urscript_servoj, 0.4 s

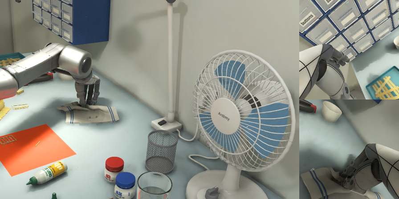R joints 45 57 -41 86 77 -55 -10, 734 -355 19, 2 2 -100, 79 61 2, 0, tips 16 38 135, 27 53 135, 9 55 136, -11 51 132. L joints 64 53 -38 121 56 -102 66, 647 190 270, 0 0 -100, -100 0 0, 104, tips 9 10 133, 25 -112 135, 7 -113 135, -11 -113 131. Torso joints 605. Camera 175 -1361 618, 58 68 -44, 79 -61 9
servoj([0.7771, 1.0024, -0.7141, 1.5026, 1.3457, -0.9534, -0.1812]) # right
rq_move(255) # right
set_thumb([0.016, 0.038, 0.135]) # right
set_index([0.027, 0.053, 0.135]) # right
set_middle([0.009, 0.055, 0.136]) # right
set_ring([-0.011, 0.051, 0.132]) # right
servoj([1.1246, 0.9165, -0.6675, 2.1083, 0.9795, -1.7844, 1.1473]) # left
rq_move(0) # left
set_thumb([0.009, 0.010, 0.133]) # left
set_index([0.025, -0.112, 0.135]) # left
set_middle([0.007, -0.113, 0.135]) # left
set_ring([-0.011, -0.113, 0.131]) # left
set_torso([0.605])

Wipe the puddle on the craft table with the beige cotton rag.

servoj([0.7718, 1.0387, -0.6632, 1.3679, 1.4787, -0.9791, -0.3835]) # right
set_thumb([0.021, 0.078, 0.116]) # right
set_index([0.018, 0.031, 0.124]) # right
set_middle([0.005, 0.041, 0.128]) # right
